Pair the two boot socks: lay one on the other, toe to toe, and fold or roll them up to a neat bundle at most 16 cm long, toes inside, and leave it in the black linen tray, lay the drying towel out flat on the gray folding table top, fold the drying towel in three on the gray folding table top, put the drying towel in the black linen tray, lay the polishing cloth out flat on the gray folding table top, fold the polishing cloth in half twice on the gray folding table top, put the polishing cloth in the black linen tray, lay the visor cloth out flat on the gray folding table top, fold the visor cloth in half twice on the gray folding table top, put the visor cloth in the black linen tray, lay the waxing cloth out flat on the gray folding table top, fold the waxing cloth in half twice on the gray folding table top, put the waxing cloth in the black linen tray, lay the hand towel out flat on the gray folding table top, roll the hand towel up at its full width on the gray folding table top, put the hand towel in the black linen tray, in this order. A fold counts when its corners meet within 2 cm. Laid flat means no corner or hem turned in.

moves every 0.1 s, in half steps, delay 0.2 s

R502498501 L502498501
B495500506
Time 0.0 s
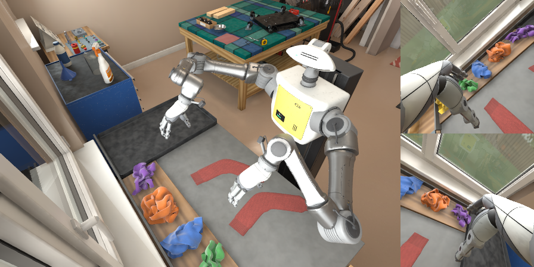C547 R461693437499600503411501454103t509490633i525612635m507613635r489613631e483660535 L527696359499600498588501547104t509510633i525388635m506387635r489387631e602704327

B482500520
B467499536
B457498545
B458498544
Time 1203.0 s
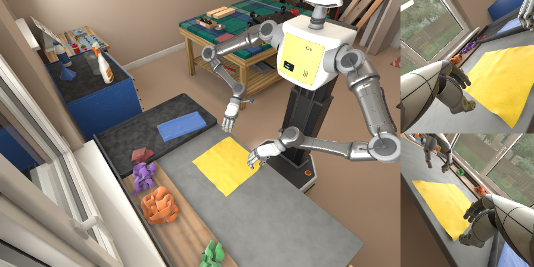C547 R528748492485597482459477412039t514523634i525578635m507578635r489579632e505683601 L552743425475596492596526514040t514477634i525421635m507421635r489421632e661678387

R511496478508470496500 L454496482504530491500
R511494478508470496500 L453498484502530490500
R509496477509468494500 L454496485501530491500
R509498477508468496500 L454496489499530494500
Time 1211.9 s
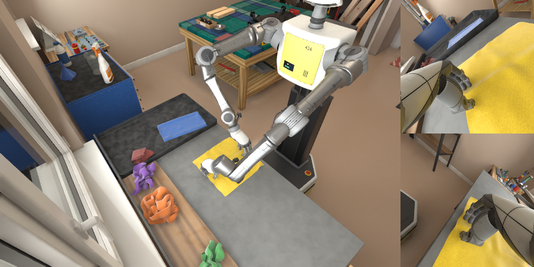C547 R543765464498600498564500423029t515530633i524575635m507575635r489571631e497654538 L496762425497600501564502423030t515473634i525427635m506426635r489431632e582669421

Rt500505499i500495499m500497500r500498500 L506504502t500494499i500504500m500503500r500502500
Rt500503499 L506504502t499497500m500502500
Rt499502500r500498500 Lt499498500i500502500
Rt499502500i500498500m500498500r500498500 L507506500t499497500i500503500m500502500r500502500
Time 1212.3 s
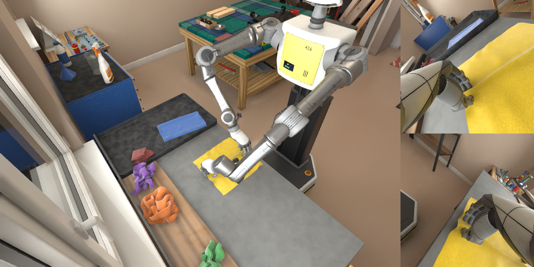C547 R543765464498600498564499423016t517538632i524570634m507571634r489570631e497654538 L496762425497600502564503423017t516464632i524432634m506429634r489432632e582670421

R503506502t499502500i500498500 Lt499497500m500503500r500503500
Rt499502500i500498500r500498500 Lt499497500i500503500
R500506503t499502500i500498500m500499500r500498500 Lt499497499i500503499m500503500r500503500
Rt499502500i500498500m500499500 Lt499497499
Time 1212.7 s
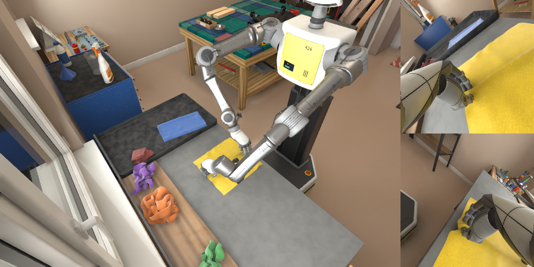C547 R543765464498600498564499423012t517540632i524568634m507568634r489567631e497654538 L496762425497600502564503423012t517461632i524435634m506432634r489435632e582670422

Rt499502500m500498500 Lt499498499i500502500m500502500
Rt499501499i500498500r500499500 Lt499499500r500501500
Rt499501499m500498500r500498500 Lt499499500
Rt499501500i500498500 Lt499499500i500501500r500501500
Rt499501500 Lt499498500i500501500m500501500r500501500
Rt499501500 Lt499498500r500501500
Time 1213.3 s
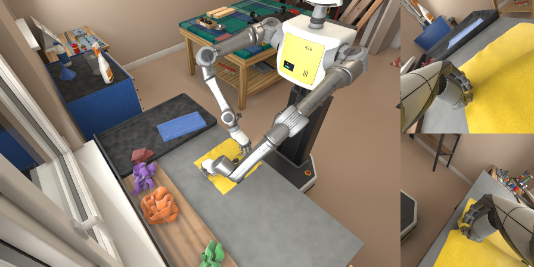C547 R543765464498600498564499423007t517542631i524565634m507566634r489564631e497654538 L496762425497600502564503423006t517459632i524438634m506435634r489438632e582670422

Rt499501500m500499500r500499500 Lt499498500i500501500r500501500
R500506503t499501500 Lt499499499i500501500m500501500r500502500
Rt499501500 Lt499499499i500502500
Rt499501500 Lt499499500
Rt499501500i500499501 Lt499499500
Rt499501500r500499500 Lt499499500
Rt499501500i500499500m500499500 Lt499499500m500501501
Rt499502499i500498499m500498500 Lt499498500i500501500
Rt500508497i499495498m500496499r500499500 Lt500492497i499505499m500503500r500501500
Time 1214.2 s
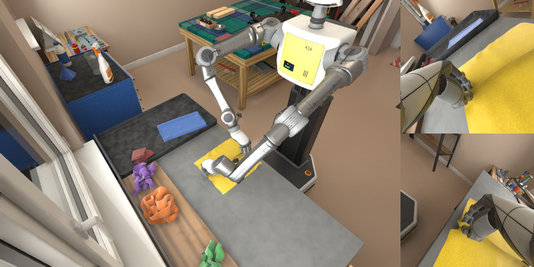C547 R543765463498600498564499423003t518544632i524563634m507564634r489562631e497654538 L496762425497600502564503423001t518457632i524440633m506437634r489440632e582670422

Rt500511496i499494498m500496499 Lt500488496i499507498m500504499
Rt500510496 Lt500488496r500502500
Rt500510496 Lt500488496
Rt500510496 Lt501488496i499508498m500504499
Rt500510496 Lt501488495r500501500
Rt500510496r500499500 Lt501487495i499508497m500505499
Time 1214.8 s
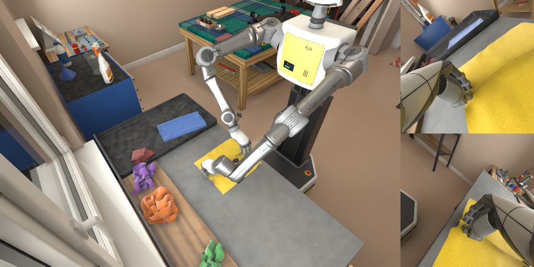C547 R543765464498600498564500423000t518546631i524562633m507563634r489561631e497654538 L496762425497600502564503423000t518456632i524441634m506439634r489442632e582670422

R502496504t500510496 L509498501t501486495i499508497r500502500
R501484506t500510496 L509488501t501486495
R502466504t500510496m500497499 L506470502498500499500t501486495m500505498e501476484
R505452503t500510496 L505450503t501486495i499509497m500506498
R509448504502502501500t500510496 L508444506t501486495e507462476
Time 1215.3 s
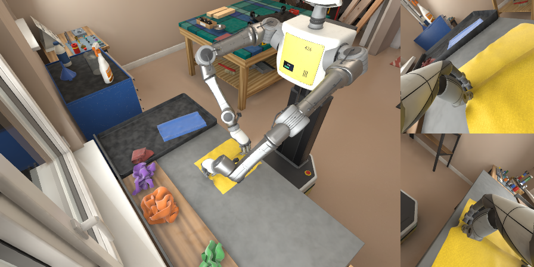C547 R542763464498600498564500423000t518546631i524562633m507562634r489560631e497653538 L496761425498600501564503423000t518456633i524441634m506439635r489444632e582668420

R511448505t500510496i500494498 L511446508500502500500t501485494r500501500
R517450507500502500500t500511496 L515450510t501485494i498510496m500507497e511472478
R520450509500502500500t500511496m499496499 L514448515501502498500t501485494
R522452511500502500500t500511496 L518450515501502498500t501484494
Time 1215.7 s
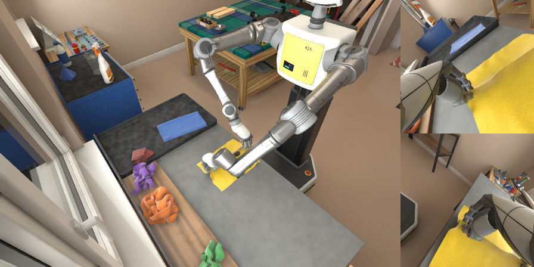C547 R544752465497600499563501422000t518546631i524561633m507562634r489560631e496644539 L497750426497600500563502423000t518456633i525442635m507439635r489445632e584657414

R520450509500502500500t500511496i499493498r500499500 L520448514500504500500t501484494r500501500
R521450512500502500500t500511496 L521448512t501484494
R519448511500502500500t500511496 L520446514501502498500t501484493
R521450512501502498500t500511496m500495499 L517446514501502498500t501484493
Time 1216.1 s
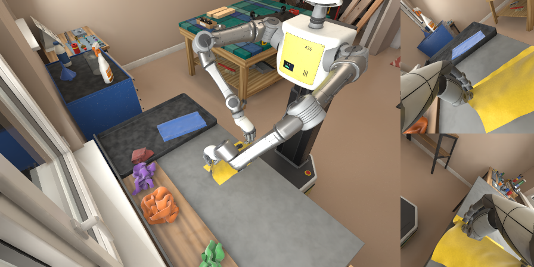C547 R548743466497600499561500421000t518546632i525562634m506562634r489560631e495636541 L500741428498600500562502422000t518456633i525442635m507440635r489445632e587647408

R520452514501502498500t500512495r500499500 L517448514501504498500t501484493
R516460511500502500500t500512495i499492498m500495498 L514458512t501484494
R513470509t501512495m500495498 L510468510t501484494
R509482504t501512495 L507482507t501484494
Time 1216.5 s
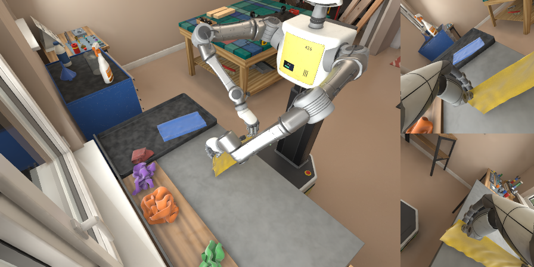C547 R551733469498600499560500420000t518546632i525562634m506562635r489559631e495628543 L504730431498600500561501420000t518456633i525442635m507440635r489446632e589636405

Rt501513495i498492497m500495498r500499500 Lt501484493
Rt501513495i498491497 Lt501484493
Rt501513495 Lt501484493
Rt501513495 Lt501484494
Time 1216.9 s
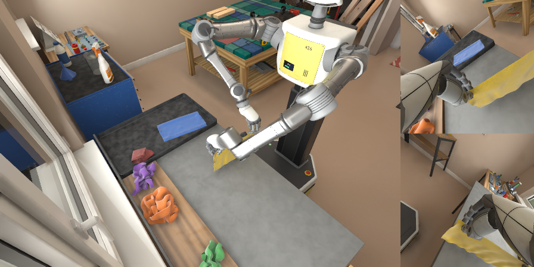C547 R553729470498600499560500420000t518546632i524561635m506561635r489558631e495625544 L505726433498600501560501420000t518456633i525442635m507440635r489446632e590632404

Rt501513495m500494498 Lt501484494
Rt501514495r500499500 Lt501484494
Rt501514495 Lt501484493
Rt501514494 L500500500t501484493
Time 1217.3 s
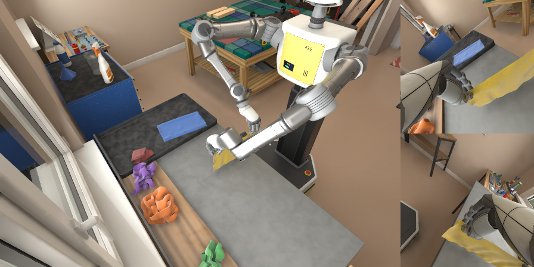C547 R553729470498600499560500420000t518546632i524561635m507561635r489558631e495625544 L505726433499600501560501420000t518456633i525442635m507440635r489446632e590632405

Rt501514494i499490496r500499500 L498500499t501484493
Rt501514494m499494497 Lt501484494
R502498501t501514494 Lt501484494
Rt501514494 Lt501484494
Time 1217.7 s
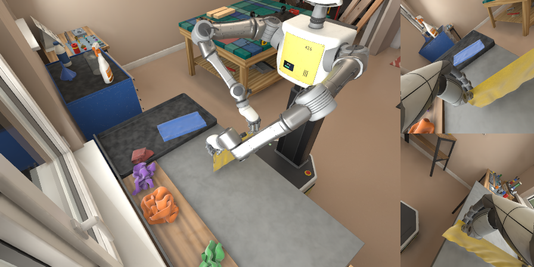C547 R553729470498600499560500420000t518546633i524561635m507561635r489557631e495625544 L504726432499600501560501420000t518456633i525442635m507440635r489446632e590632405

Rt501514494 Lt501484493
Rt501514494m500494498 Lt501484493
Rt501515494 Lt501484493
Rt501515494 Lt501484493
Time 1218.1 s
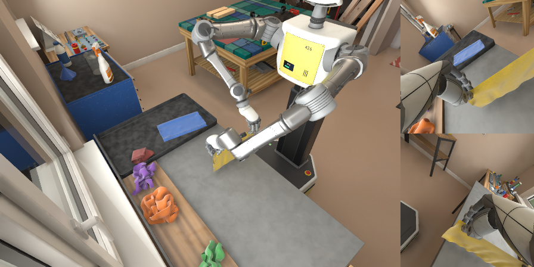C547 R553729470498600499560500420000t518546633i524561635m506561635r489556631e495624544 L504726432499600501560501420000t518456633i525442635m507440635r489446632e590632405

Rt501515494 Lt501484494
Rt501515494 Lt501484494
Rt501515494 Lt501484494
Rt501515494 Lt501484493
Rt501515494 Lt501484493
Rt501515494 Lt501484493
Rt501515494 Lt501484494
Rt501515494 Lt501484494
Rt501515494 Lt501484494
Rt501515494 Lt501484493
Rt501515494 Lt501484493
Rt501515494 Lt501484493
Rt501515494 Lt501484494
Rt501515494 Lt501484494
Rt501515494 Lt501484494
Rt501515494 Lt501484493
Rt501515494 Lt501484493
Rt501515494 Lt501484493
R508500496t501515494 L506498495t501484494
R521500478t501515494 L519500477t501484494
R535502454t501515494 L535502454t501484494
R548504436t501515494 L549502434t501484493
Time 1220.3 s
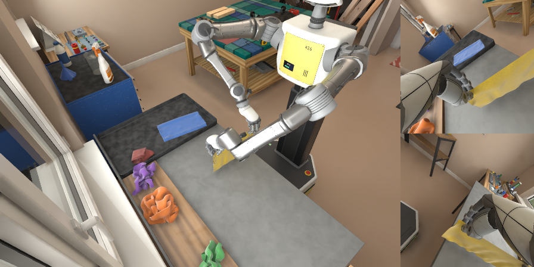C547 R553729469498600499560500420000t518546633i524561635m507560635r489556631e495625543 L504726432499600501560501420000t518456633i525442635m507440635r489446632e590632404

R553504428498502499500t501515494 L555502429498502499500t501484493
R550502432t501515494 L552504434t501484493
R542504447t501515494 L545504446498500499500t501484494
R534506458497500498500t501515494 L534506458t501484494
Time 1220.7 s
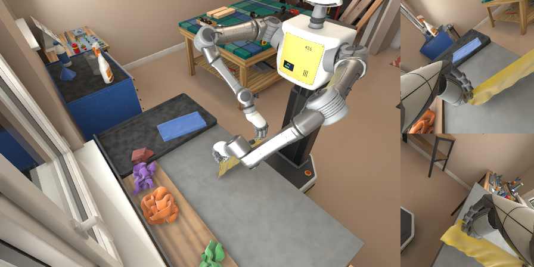C547 R562730457498600499559500420000t518546633i524561635m507560635r489556631e499628530 L513727420498600500560501420000t518456633i525442635m507440635r489446632e598632398

R527506468t501515494 L526508467497500498500t501484494
R521508478496500499500t501515494 L517510475t501484494
R514510488496500499500t501515494 L512510486t501484493
R507512497497500498500t501515494 L506512495497500498500t501484493
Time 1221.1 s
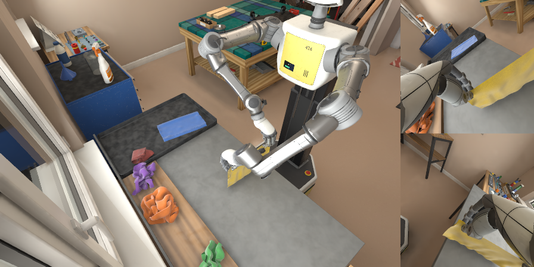C547 R570731447499600498559499419000t518546633i524561635m507560635r489556631e504631520 L521729409499600499560500420000t518456633i525442635m507440635r489446632e605633394

R497512508495500497500t501515494 L498512506495500497500t501484493
R486514524492500494500t501515494 L484512526492500494500t501484494
R476516542490500493500t501515494 L472514544490500493500t501484494
R464518555490500493500t501515494 L464516555490500493500t501484494e445514540
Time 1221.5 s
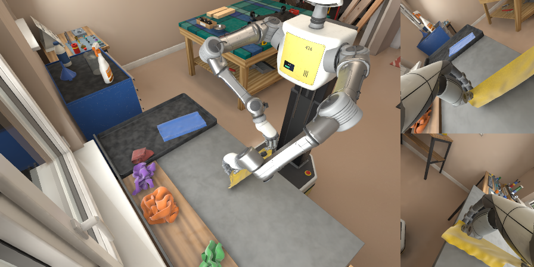C547 R571734445500600496559496420000t518546633i524561635m507560635r489556631e504637521 L523732407501600497560497420000t518456633i525442635m507440635r489446632e605634394

R460520560490500493500t501515494 L460518560489500495500t501484494
R464524558490500493500t501515494 L465520556489500495500t501484493
R468526553490500493500t501515494 L469522551490500493500t501484493e449526545
R472530546489500492500t501515494e494530547 L471526545489500492500t501484493e453536545
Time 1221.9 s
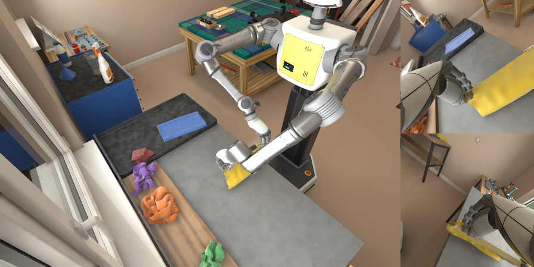C547 R564738455505599488559488420000t518546633i524561635m507560635r489556631e496648538 L515736417506599491559489420000t518456633i525442635m507440635r489446632e594635401

R477534540487500491500t501515494e498558577 L474530540486500492500t501484494
R475554553491496491500t501515494 L475536536486500492500t501484494e457544551
R474552550488498489500t501515494 L475538539487500491500t501484494
R476542537487500491500t501515494 L475538539489500492500t501484494e461558556
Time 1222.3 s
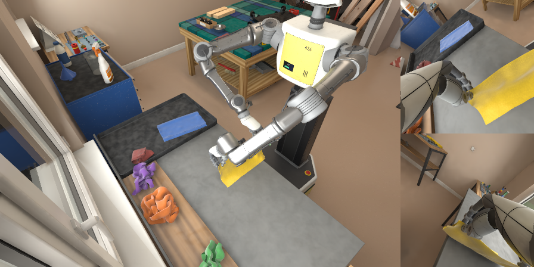C547 R558743462510597480558477421000t518546633i524561635m507560635r489556631e494658554 L509742426512598482558479422000t518456633i525442635m507440635r489446632e584639410

R477542536488500489500t501515494 L476540537487500494500t501484493
R477540536489500492500t501515494 L477540536486500492500t501484493e468566563
R476538537489500492500t501515494 L476534537486500492500t501484493
R475538539487500491500t501515494e524542556 L476536537489500492500t501484494e476580579
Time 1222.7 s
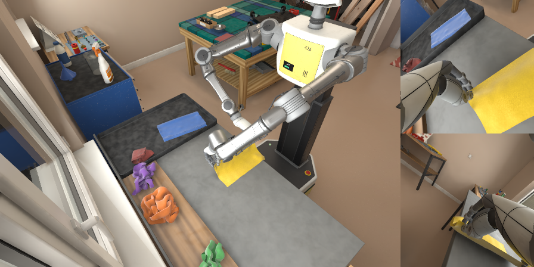C547 R553753471518594472556466424000t518546633i524561635m507560635r489556631e496673572 L503751434519595474557468424000t518456633i525442635m507440635r489446632e576649421

R476532537489500492500t501515494 L478532536487502494500t501484494
R483526527492502494500t501515494 L483528527489502495500t501484494
R490518518495502497500t501515494 L490516518492500497500t501484494e497570564
R497508508497500498500t501515494 Lt501484493
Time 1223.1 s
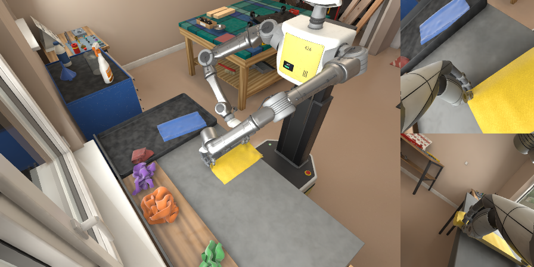C547 R547761479524590463554456428000t518546633i524561635m507560635r489556631e501682584 L497759442525591466554458427000t518456633i525442635m507440635r489446632e571663436

Rt501515494 Lt501484493
Rt501515494 Lt501484493
Rt501515494 Lt501484494
Rt501513495i499491497m499496498 Lt501485495i498508497m499505498r500499500
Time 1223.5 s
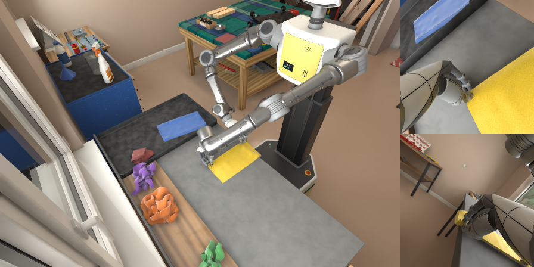C547 R545763481526588461553453429000t518546633i524561635m507560635r489556631e502684588 L495761444526589463553455429000t518456633i525442635m507440635r489446632e570670444

R500496503t499502498i500499499m500502499r499507501 L507494500502500501500t500496498i499500499m499498499r500492500
R499494504t497487500i501510500m500512500r500515500 L509492501505500503500t498511500i500488500m500488500r500486500
R497494505503500502500t497480501i501515500m500515500r500519500 L507490505508500506500t497519501i500483501m500486500r500483500e508496479
R498496503t497480502i500515501m500514501 L503490507510500507500t497519502i500484501m500486501r500489499
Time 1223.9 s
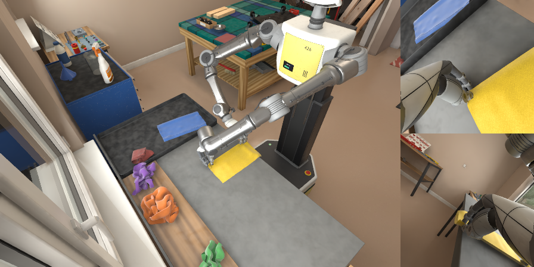C547 R545763481526588461553453429000t518545633i524561635m506560635r489558632e502684588 L495761444526589463553455429000t518456633i525441635m506440635r489444632e570670443

R499496502t498489501i500508501m500507501 L504492505507500505500m500493500r500490500
Rm500502500 Lt499503500
hold
Ri500499500
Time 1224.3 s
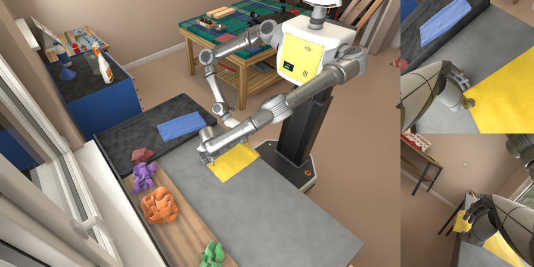C547 R544762482525589462553455428033t515527634i525576635m506576635r489576632e502682588 L495760445522592468555461426034t514474634i524425635m506424635r489427631e571667438

Rt500497501 L506498499
hold
R504500498
R503500495 Li501500500
Rt499497500
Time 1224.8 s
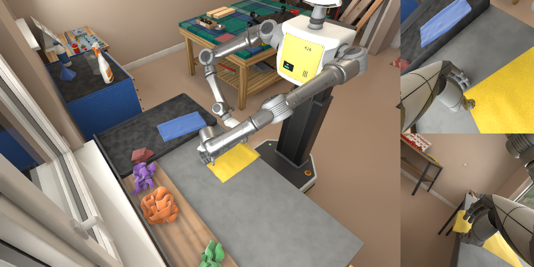C547 R544762482525589462553455428033t515526634i525576636m506576635r489577632e502682588 L495760445522592468555461426034t514474634i524424635m506424635r489423632e571667438

hold
R503502500
hold
R499500504 L502496504505500503500
R495498511 L498492510510500507500
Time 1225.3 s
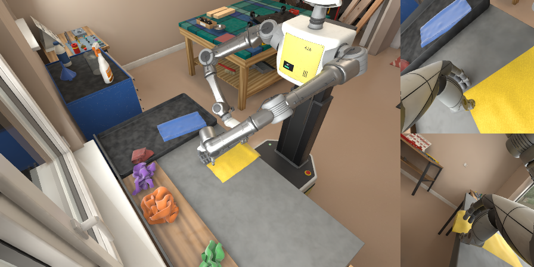C547 R544762482525589462553455428034t514526634i525576636m506576635r489577632e501682588 L495760445522592468555461426034t514475634i525424635m506424635r489423632e571667438

R491492520500502500500t499497501 L495486514515500513500
R489482526500506500500 L497478515518498515500
R494468530500512500500t500501500 L502466511520498514500i499500500
R500454532498518499500 L508456510518496513500
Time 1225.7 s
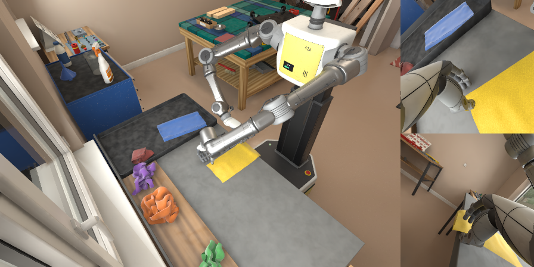C547 R543762484525589462553455428036t514524634i525576636m506576635r489577632e501681590 L494759447518595474557468424035t514475634i525424635m506423635r489423632e572666435

R505454528498520499500 L510454507515494510500
R509460521497520500500 L511456505513494509500
R512472514496520499500 L512462501511492508500
R513484509496520499500 L512466496507488505500
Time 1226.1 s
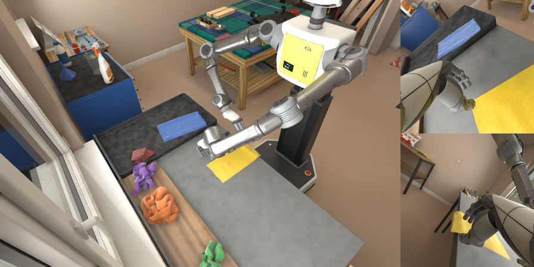C547 R541754490520589459544454423035t514524634i525576636m506576635r489577632e504679603 L494751449509599486561483423035t514475634i524424635m506423635r489423632e577660424

R514490508496520499500 L516468494505486503500
R514490508496520499500 L519468491504484505500
R514492508496520499500 L523470484502484504500
R515492506494520501500 L525472481503484502500
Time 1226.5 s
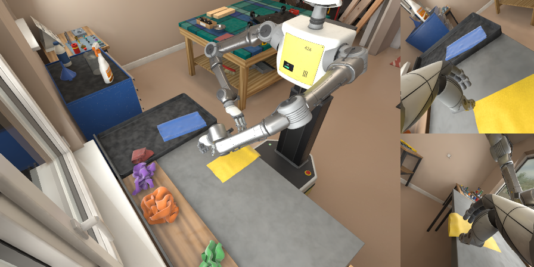C547 R543749492515588454532452418035t514525634i525576636m506576635r489577632e513685614 L496744449506599492568490427035t514475634i524424635m506423635r489423632e581653416

R515492506494520501500 L529472476503486502500
R514494505497520500500 L530474472503486502500
R515494503496518499500 L532474469502484504500
R515496503494518501500 L534476465503484502500
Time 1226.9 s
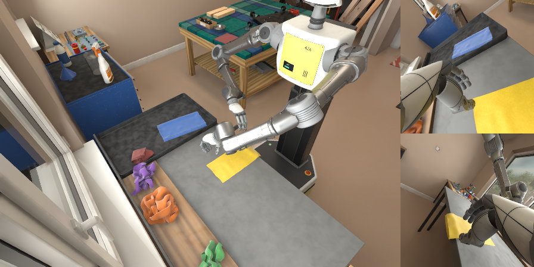C547 R545748494508586450520449416035t514525634i525576636m506576635r489577632e525695622 L501738446504600494576493435035t514475634i524424635m506423635r489423632e586645408

R516496501494520501500 L538476460503486502500
R517496500497520500500 L538476456505486503500
R517496500497520500500 L544480451504486505500
R517496500494520501500 L548482448503484502500
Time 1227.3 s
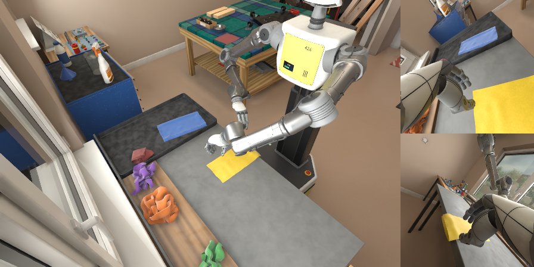C547 R548747494502585447508447416035t514525634i525576636m506576635r489577632e539705627 L507733439502600496583496444035t514475634i524424635m506423635r489423632e594638401

R517498500494520501500 L549484444503484502500
R517498500497518500500 L547486443503486502500
R516498499497516500500 L543492449502488501500
R511498498497512500500 L532494461502490501500
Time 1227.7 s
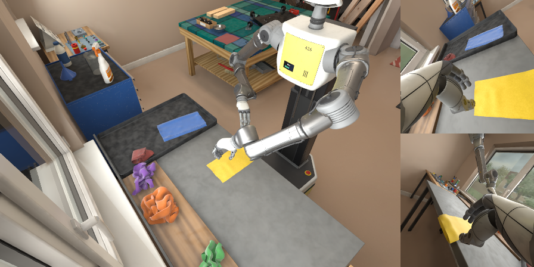C547 R550746494494583445495444417035t514525634i525576636m506576635r489577632e555714629 L516729428499600499589500454035t514475634i524424635m506423635r489423632e605633393

R506500499497508500500 L518496478
hold
hold
L500498503
